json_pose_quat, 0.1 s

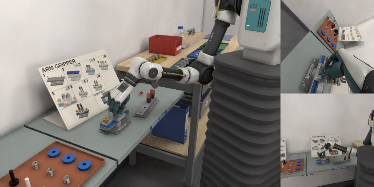R 522 -282 87, 14 -28 -95, 92 38 3, 2, tips 16 34 124, 16 59 125, 7 44 69, -10 41 62, -21 40 56. Base. Camera 914 570 591, -47 -78 -41, -86 52 -1
{"arm": {"position": [0.522, -0.282, 0.087], "rotation": [0.141, 0.549, 0.820, -0.078], "gripper": 0.002, "thumb": [0.016, 0.034, 0.124], "index": [0.016, 0.059, 0.125], "middle": [0.007, 0.044, 0.069], "ring": [-0.010, 0.041, 0.062], "little": [-0.021, 0.040, 0.056]}, "base": [0.000, 0.000, 0.000]}

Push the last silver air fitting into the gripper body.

{"arm": {"position": [0.522, -0.281, 0.083], "gripper": 0.000, "thumb": [0.016, 0.040, 0.123], "index": [0.017, 0.052, 0.123], "middle": [0.007, 0.044, 0.067], "ring": [-0.011, 0.041, 0.060], "little": [-0.021, 0.041, 0.054]}}
